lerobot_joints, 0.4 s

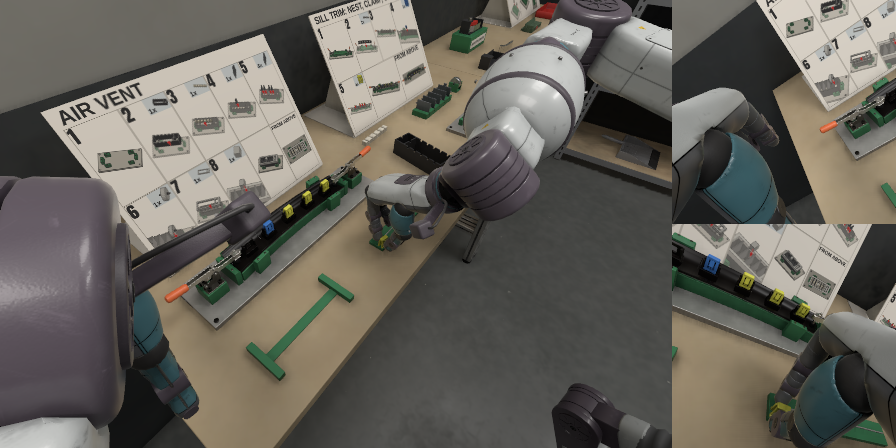R joints 133 15 -95 122 55 -100 112, 609 142 31, 7 0 -100, 99 -11 7, 1, tips 21 41 153, 24 70 156, 8 54 93. L joints 13 82 51 121 77 -87 34, 580 531 184, 0 0 -100, -99 -17 0, 83, tips 21 14 152, 22 -126 154, 9 -54 93. Torso joints 281. Camera 353 483 493, 52 -46 -72, -66 -75 0
{"right_j1.pos": 132.5, "right_j2.pos": 14.5, "right_j3.pos": -94.8, "right_j4.pos": 121.9, "right_j5.pos": 55.4, "right_j6.pos": -100.0, "right_j7.pos": 111.7, "right_grip.pos": 1, "right_thumb_x.pos": 21.1, "right_thumb_y.pos": 41.4, "right_thumb_z.pos": 153.2, "right_index_x.pos": 24.4, "right_index_y.pos": 70.5, "right_index_z.pos": 155.8, "right_middle_x.pos": 8.4, "right_middle_y.pos": 54.4, "right_middle_z.pos": 92.9, "left_j1.pos": 13.5, "left_j2.pos": 82.3, "left_j3.pos": 51.1, "left_j4.pos": 121.5, "left_j5.pos": 77.0, "left_j6.pos": -87.5, "left_j7.pos": 33.6, "left_grip.pos": 70, "left_thumb_x.pos": 21.1, "left_thumb_y.pos": 13.6, "left_thumb_z.pos": 151.9, "left_index_x.pos": 21.6, "left_index_y.pos": -126.2, "left_index_z.pos": 153.9, "left_middle_x.pos": 8.5, "left_middle_y.pos": -54.0, "left_middle_z.pos": 92.8, "t1.pos": 280.6}

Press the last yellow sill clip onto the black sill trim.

{"right_j1.pos": 133.6, "right_j2.pos": 14.7, "right_j3.pos": -92.9, "right_j4.pos": 121.9, "right_j5.pos": 57.2, "right_j6.pos": -101.0, "right_j7.pos": 110.7, "right_grip.pos": 0, "right_thumb_x.pos": 23.1, "right_thumb_y.pos": 55.0, "right_thumb_z.pos": 148.7, "right_index_x.pos": 27.2, "right_index_y.pos": 56.6, "right_index_z.pos": 150.0, "right_middle_x.pos": 8.4, "right_middle_y.pos": 53.9, "right_middle_z.pos": 89.4, "left_j1.pos": 13.5, "left_j2.pos": 82.3, "left_j3.pos": 51.1, "left_j4.pos": 121.5, "left_j5.pos": 77.0, "left_j6.pos": -87.5, "left_j7.pos": 33.6, "left_grip.pos": 70, "left_thumb_x.pos": 21.2, "left_thumb_y.pos": 13.4, "left_thumb_z.pos": 152.2, "left_index_x.pos": 21.4, "left_index_y.pos": -128.9, "left_index_z.pos": 152.8, "left_middle_x.pos": 8.5, "left_middle_y.pos": -54.0, "left_middle_z.pos": 92.5, "t1.pos": 280.7}
